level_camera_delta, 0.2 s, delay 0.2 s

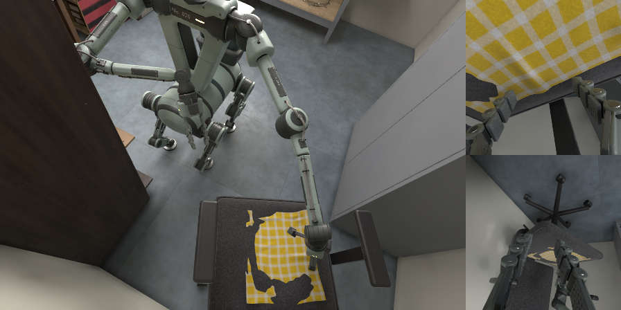R -23 757 489, 28 77 -58, 90 0 44, 40. L 428 881 117, 36 93 -10, 28 0 96, 93. Camera 1373, 12 86 50, 99 -14 0

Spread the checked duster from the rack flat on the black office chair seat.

R500500500 L489470514502512502503
